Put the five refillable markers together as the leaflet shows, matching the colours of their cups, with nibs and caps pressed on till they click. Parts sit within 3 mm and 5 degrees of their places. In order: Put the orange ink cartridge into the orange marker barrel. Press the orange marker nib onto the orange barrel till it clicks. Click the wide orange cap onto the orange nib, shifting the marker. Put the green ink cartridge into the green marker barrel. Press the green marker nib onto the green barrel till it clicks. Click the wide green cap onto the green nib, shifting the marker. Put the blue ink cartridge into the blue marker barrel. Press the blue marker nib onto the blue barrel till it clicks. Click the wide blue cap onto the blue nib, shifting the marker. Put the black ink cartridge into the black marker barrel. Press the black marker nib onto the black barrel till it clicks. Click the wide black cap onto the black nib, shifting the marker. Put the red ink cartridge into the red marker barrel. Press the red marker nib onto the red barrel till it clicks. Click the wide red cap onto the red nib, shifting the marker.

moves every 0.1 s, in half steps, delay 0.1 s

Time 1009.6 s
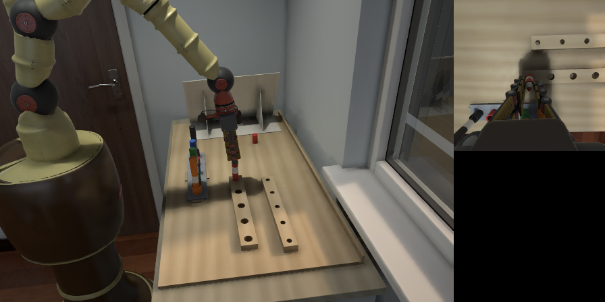C530 R495652504510600501510500400020e418505497

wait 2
R498500498
R498502498
R498504498
R498502498
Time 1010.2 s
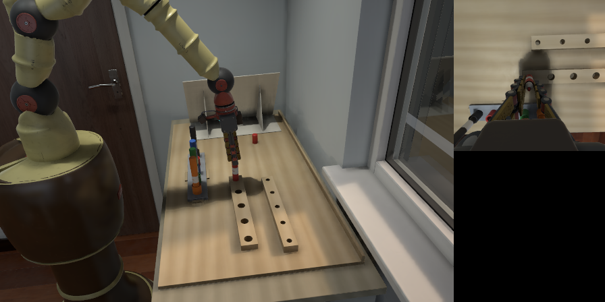C530 R495653504510600501510500400020e419506497

hold
R496498498500500500518
hold
hold
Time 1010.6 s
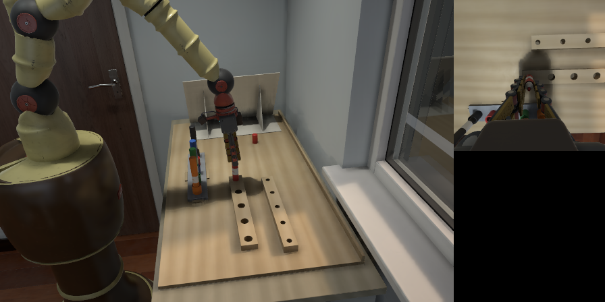C530 R494654504510600501510500400020e419506497

hold
hold
hold
hold
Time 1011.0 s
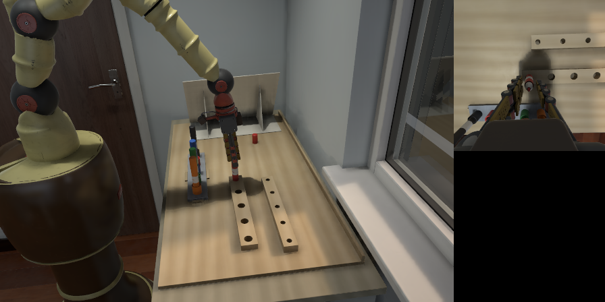C530 R494654504510600501510500400036e419506497

hold
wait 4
R500492498
R500484498
R500474498
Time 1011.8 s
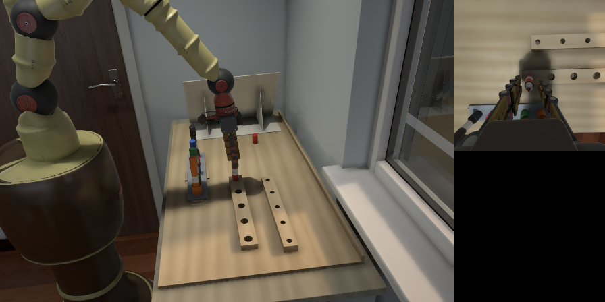C530 R495653504509600501510500400038e419506497

R498464498
R498454500
R500446502500500502500
R504440510
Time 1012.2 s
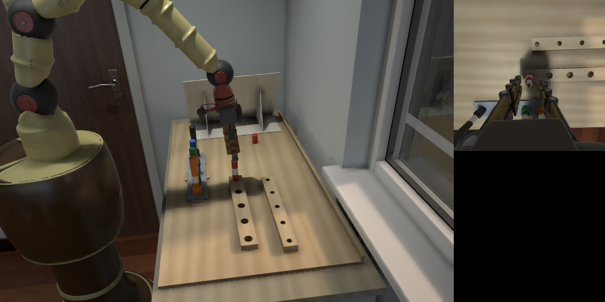C530 R495644504509600501510500400038e414501497

R509440522
R514462547500500502500
R521486569
R523506583500500504500
